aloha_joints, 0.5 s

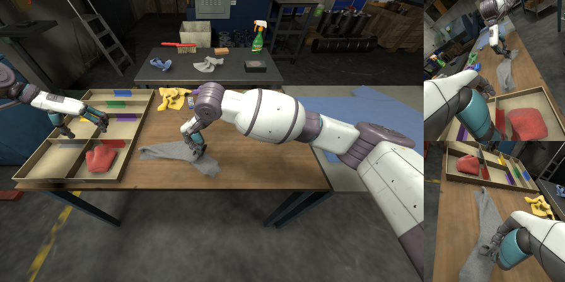R joints 89 30 -76 112 59 -80 28, 599 56 884, -17 -21 -96, 62 73 -27, 0, tips 23 51 151, 30 71 154, 6 68 152. L joints 99 81 -80 97 120 -65 -63, 624 479 962, -1 0 -100, -34 94 0, 92, tips 21 -2 153, 30 -114 155, 6 -114 154. Torso joints 456. Base. Head 0 50. Camera 205 0 1409, 64 0 -77, 0 -100 0
[1.729, 1.414, -1.399, 1.689, 2.087, -1.128, -1.106, 0.77, 0.021, -0.002, 0.153, 0.030, -0.114, 0.155, 0.006, -0.114, 0.154, 1.552, 0.517, -1.318, 1.961, 1.023, -1.401, 0.494, 0.00, 0.023, 0.051, 0.151, 0.030, 0.071, 0.154, 0.006, 0.068, 0.152, 0.456, 0.000, 0.000, 0.000, 0.001, 0.879]

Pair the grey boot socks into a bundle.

[1.729, 1.415, -1.399, 1.688, 2.088, -1.127, -1.107, 0.77, 0.021, -0.001, 0.153, 0.030, -0.114, 0.155, 0.006, -0.114, 0.154, 1.605, 0.367, -1.347, 1.758, 1.108, -1.516, 0.449, 0.00, 0.025, 0.072, 0.142, 0.029, 0.053, 0.147, 0.007, 0.063, 0.151, 0.456, 0.000, 0.000, 0.000, -0.001, 0.878]
